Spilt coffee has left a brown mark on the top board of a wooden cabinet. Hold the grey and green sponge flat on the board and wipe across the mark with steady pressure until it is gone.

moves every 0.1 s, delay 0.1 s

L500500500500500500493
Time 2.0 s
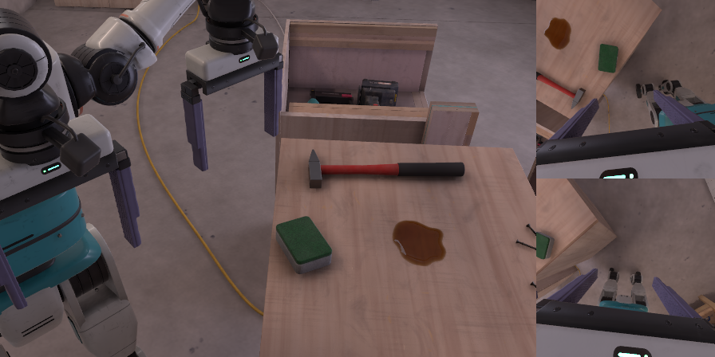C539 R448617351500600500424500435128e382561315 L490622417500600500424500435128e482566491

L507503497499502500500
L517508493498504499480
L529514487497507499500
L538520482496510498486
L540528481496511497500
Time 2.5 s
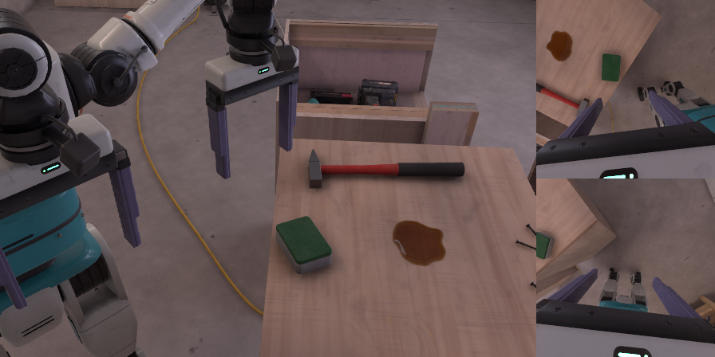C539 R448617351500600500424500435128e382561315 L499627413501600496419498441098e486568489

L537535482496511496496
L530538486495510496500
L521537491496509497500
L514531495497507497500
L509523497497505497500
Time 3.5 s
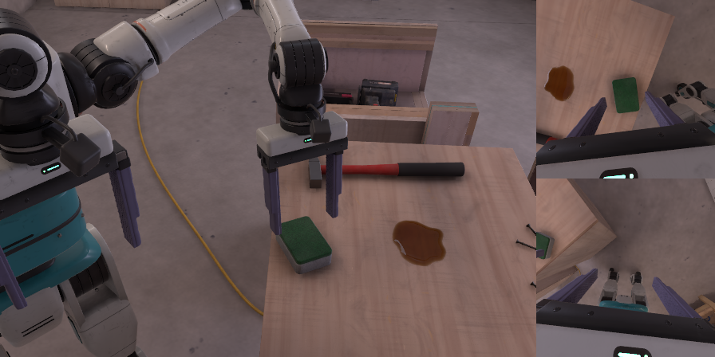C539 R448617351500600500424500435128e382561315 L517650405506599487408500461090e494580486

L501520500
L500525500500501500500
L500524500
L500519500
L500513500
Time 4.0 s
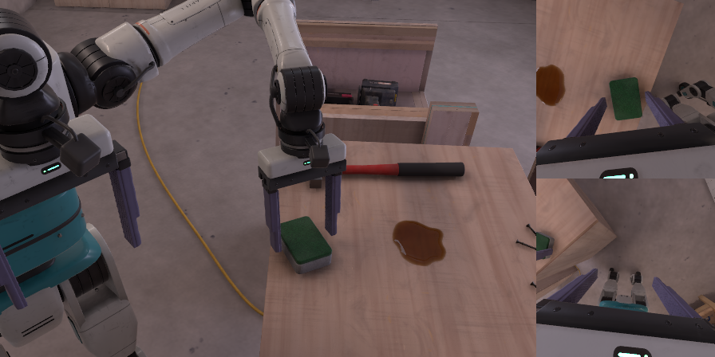C539 R448617351500600500424500435128e382561315 L517662405505599487408500462090e496583486

L499506500
hold
hold
L500500500500500500460
L500500500500500500460
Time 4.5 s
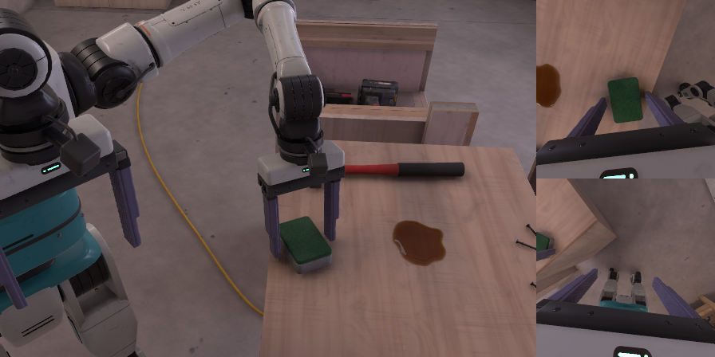C539 R448617351500600500424500435128e382561315 L517664405506599487408500462090e496584486

L500500500500500500460
L500500500500500500460
L500500500500500500480
hold
hold
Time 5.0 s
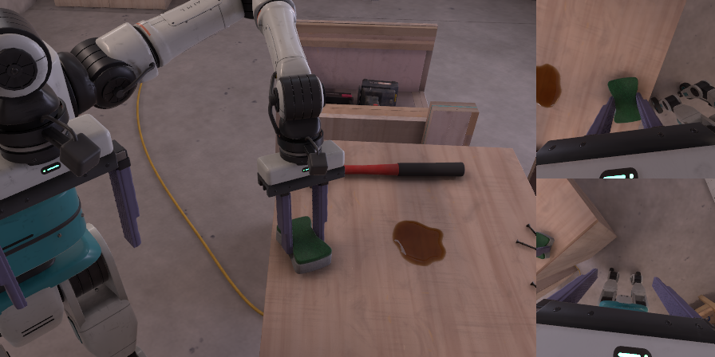C539 R448617351500600500424500435128e382561315 L517664405506599487408500462045e496584486

hold
hold
hold
L509492497500499500500
L519484493500497500500
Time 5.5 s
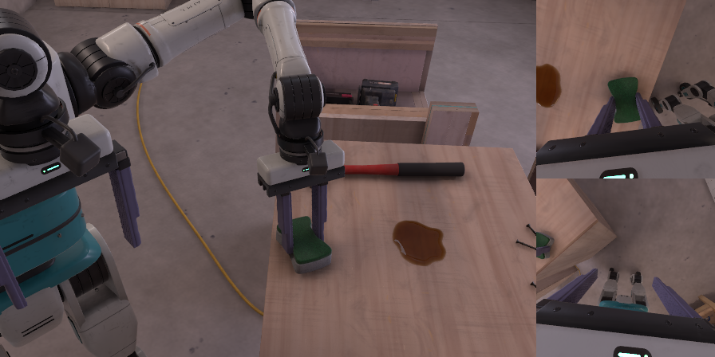C539 R448617351500600500424500435128e382561315 L517663405505599487408500462045e496584486

L532482488500488500500
L542485484500479500500
L547492482500476500500
L548498482499475500500
L550501482499474499500
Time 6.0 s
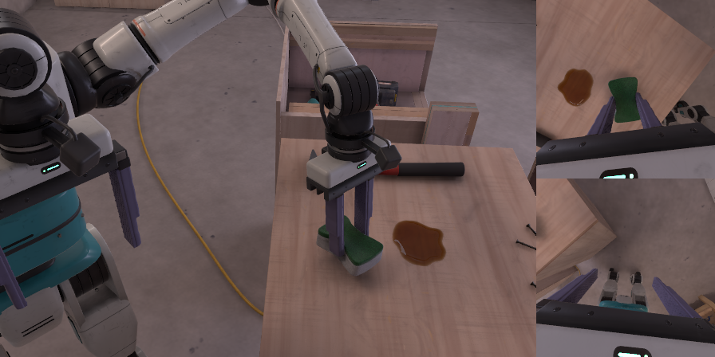C539 R448617351500600500424500435128e382561315 L538656398508599490424500435044e499572472

L552501482500474499500
L552502482500474499500
L549505484499475499500
L537513489499480499500
L524519494500486499500
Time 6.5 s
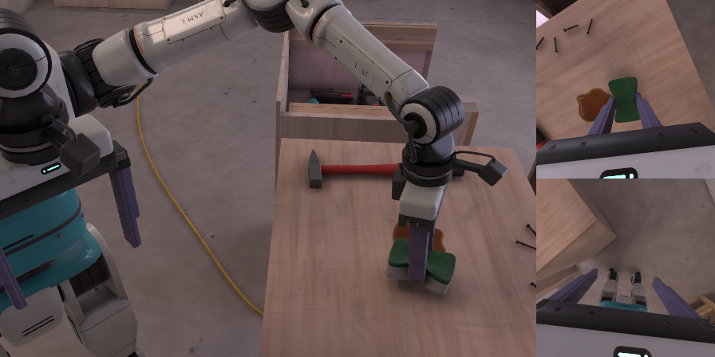C539 R448617351500600500424500435128e382561315 L564658388512599495462499408044e505573446

L513518498500493498500
L506512500
L502507501
L502505501500500500500
hold
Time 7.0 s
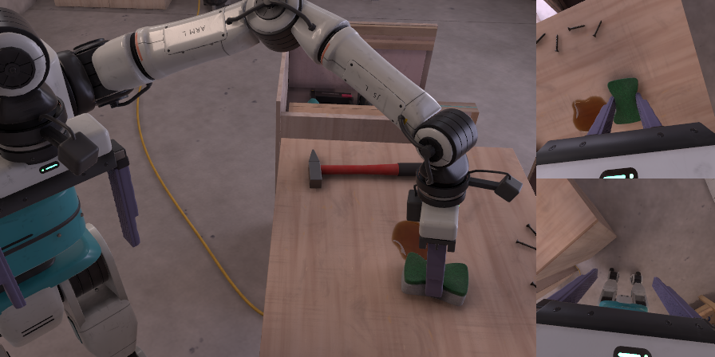C539 R448617351500600500424500435128e382561315 L568664387514599496470500404045e506578438

hold
L501504502
L502504505
L503504508
L504504514
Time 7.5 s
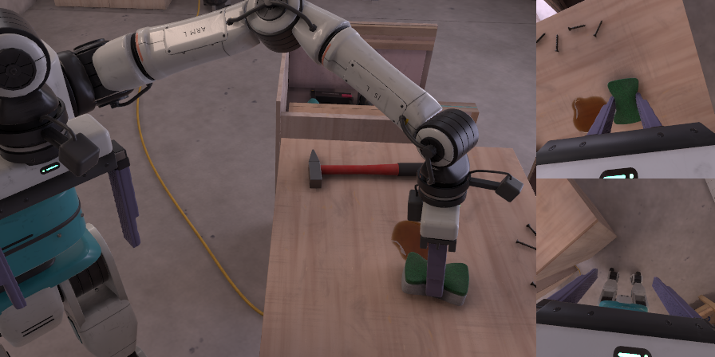C539 R448617351500600500424500435128e382561315 L569665387513599495470500404045e506578439

L506504521
L508504527
L509505530
L509505531
L508505532
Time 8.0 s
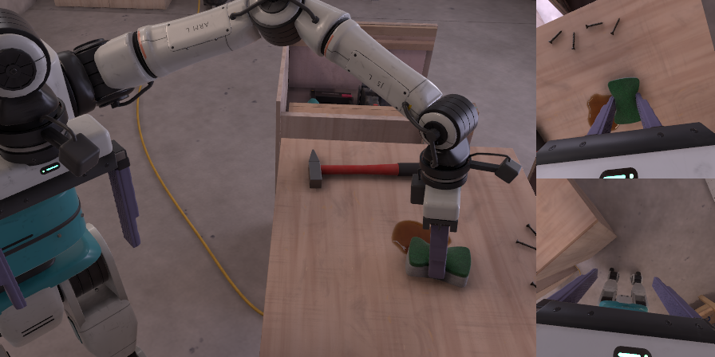C539 R448617351500600500424500435128e382561315 L572665397514599495470499405045e507578446

L508505533
L509505533
L509505532
L508505532
L507505533
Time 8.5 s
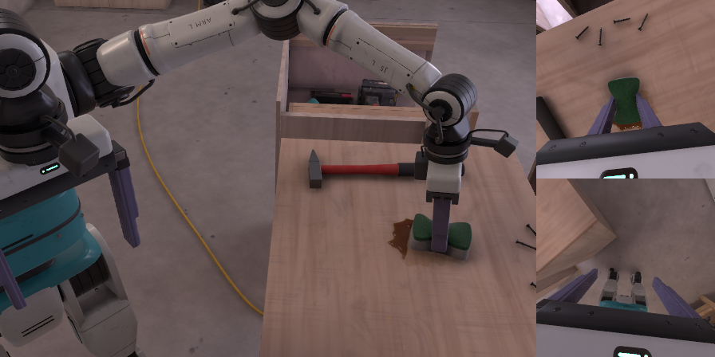C539 R448617351500600500424500435128e382561315 L577665412514599494470499405045e507580455

L505505532
L495506529
L484506524
L476505518
L472506510
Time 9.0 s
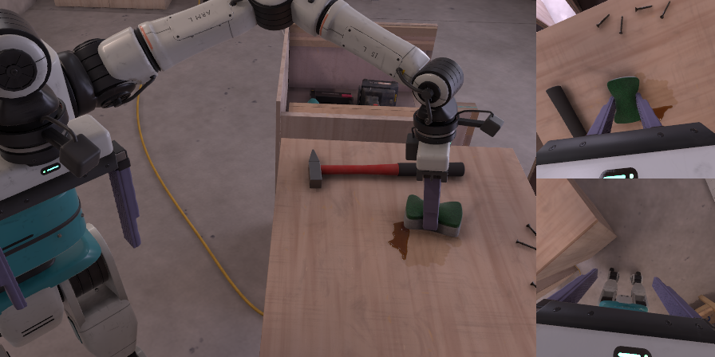C539 R448617351500600500424500435128e382561315 L575665425514599495470499404045e504580466

L474506497
L478506486
L483505478
L486505474
L488505472
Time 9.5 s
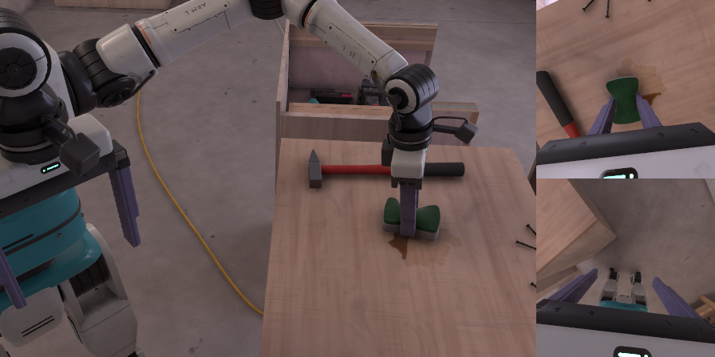C539 R448617351500600500424500435128e382561315 L565665419515599496471501404045e502578471

L489505472
L489504471
L489504471
L490504471
L490504471
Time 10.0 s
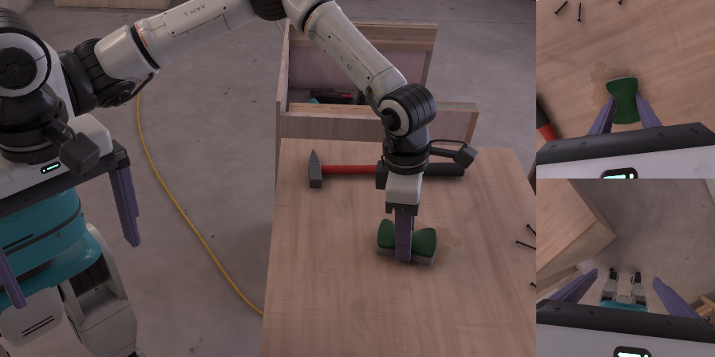C539 R448617351500600500424500435128e382561315 L560665405514599497471501404045e503574460

L490504471
L490504472
L491504476
L493504482
L495504489
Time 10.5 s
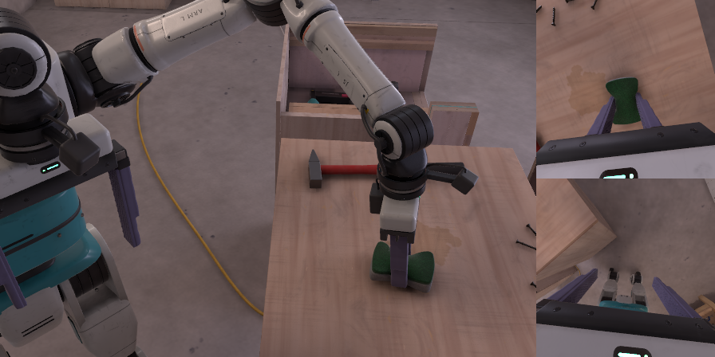C539 R448617351500600500424500435128e382561315 L556665391514599497471501404045e504572450

L497504495
hold
hold
L495493500
L488486502499503501500
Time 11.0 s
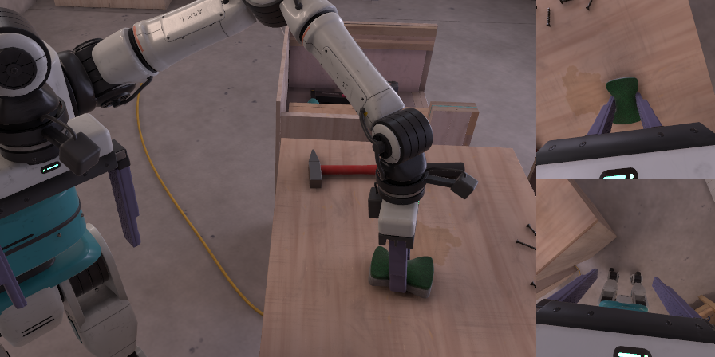C539 R448617351500600500424500435128e382561315 L555665390514599496471501404045e504572448

L479481507499512500500
L472480511500521500500
L467487513500525500500
L464495515501525501500
L462499516501525501500
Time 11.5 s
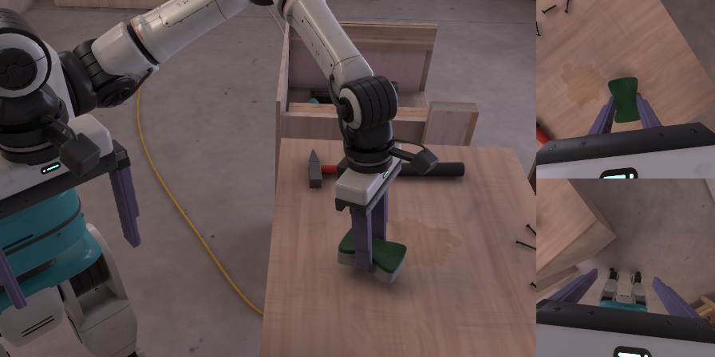C539 R448617351500600500424500435128e382561315 L541657394512599491442500418045e500568462

L461501517501526501500
L462502517500526501500
L465505516500524500500
L473512513501519500500
L483517509501514501500
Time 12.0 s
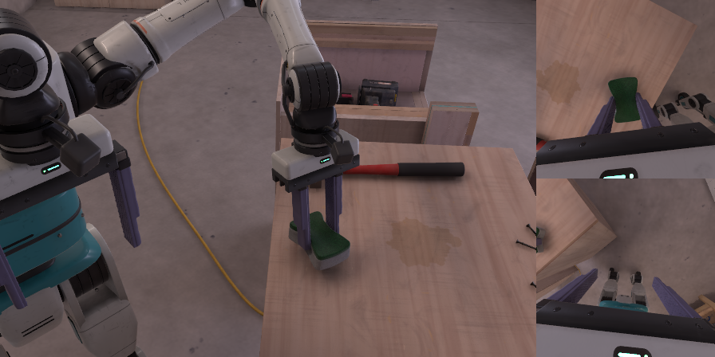C539 R448617351500600500424500435128e382561315 L522658403507599487412500453044e496577481

L491515505501507501500
L495511503
L497505502
L498502501500500501500
hold
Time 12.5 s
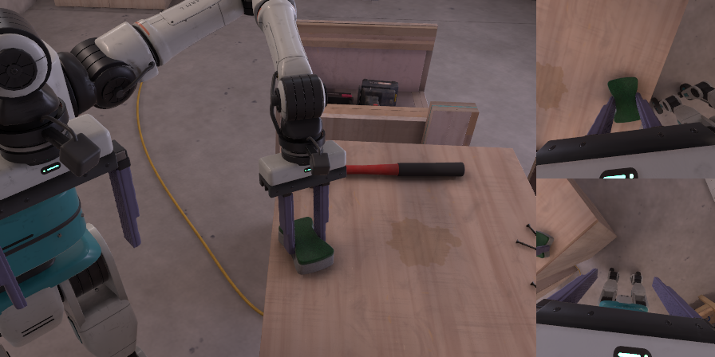C539 R448617351500600500424500435128e382561315 L518664405506599487408500461045e496582485

hold
L500501501500500500535
hold
L500501500
hold
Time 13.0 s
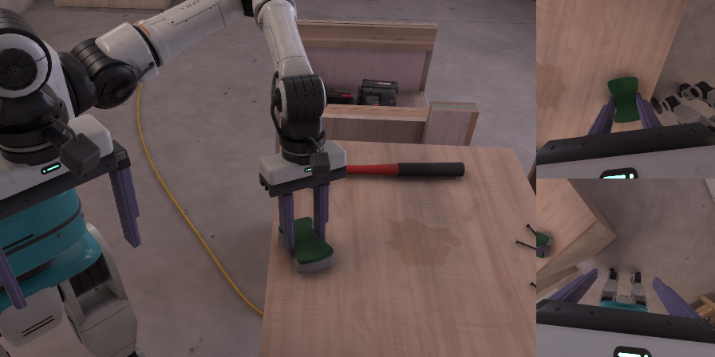C539 R448617351500600500424500435128e382561315 L518664405505599487408500461045e496583485

hold
hold
hold
hold
L500498500
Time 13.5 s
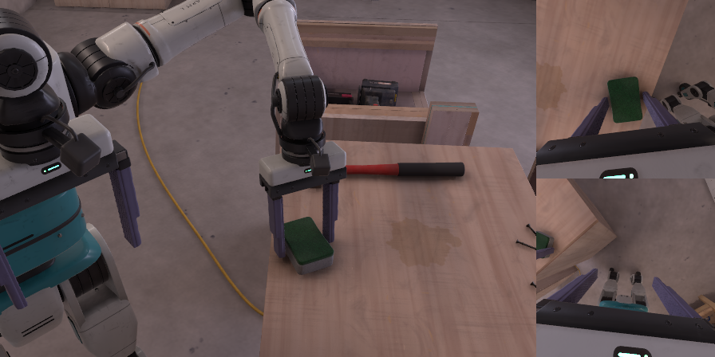C539 R448617351500600500424500435128e382561315 L518664405505599487408500461080e496583485

L500489500
L500478500
L499465500
L496456502
L487453505
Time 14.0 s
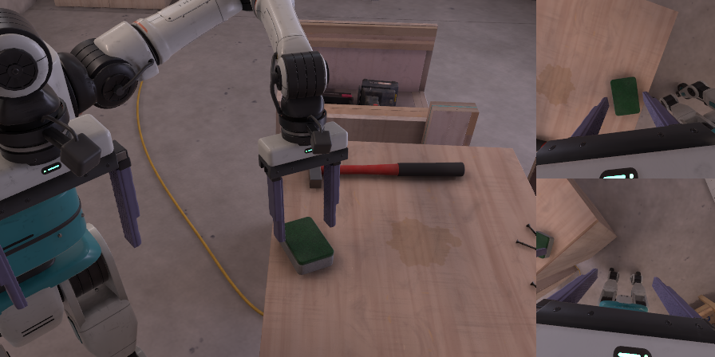C539 R448617351500600500424500435128e382561315 L517652405505599487408500461080e495580486

L478456508
L477465510
L481475509
L489488505
L496497502
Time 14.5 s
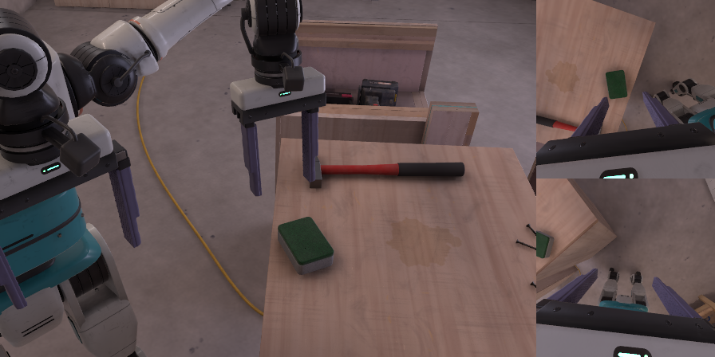C539 R448617351500600500424500435128e382561315 L507633409506599486408500461080e490578491

hold
hold
hold
hold
hold
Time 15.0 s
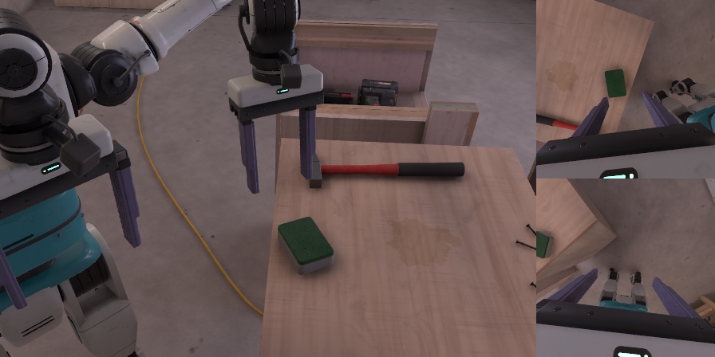C539 R448617351500600500424500435128e382561315 L507633409505599487408500461080e489577491

hold
hold
hold
hold
hold
